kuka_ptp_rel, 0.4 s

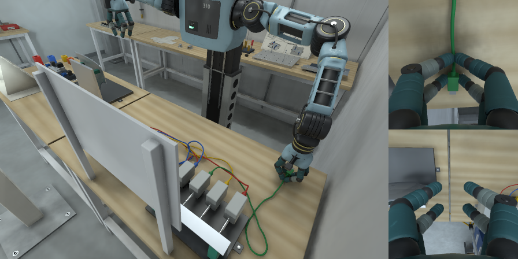R joints 113 56 -90 116 110 -102 -33, 397 -198 1149, 0 0 -100, -8 100 0, 29, tips 19 -23 131, 19 22 131, -19 23 131, -19 -23 131. L joints 26 89 -60 78 -83 57 -106, 341 598 821, 0 0 -100, -5 -100 0, 0, tips 19 8 129, 19 -6 129, -19 -14 131, -19 14 131. Torso joints 739. Base. Camera 872 618 1360, -59 -50 -64, -66 75 2

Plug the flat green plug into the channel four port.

R: GRIP(29.4)
L: PTP_REL {A1 0.41, A2 4.31, A3 0.82, A4 8.36, A5 -1.16, A6 1.03, A7 12.18}
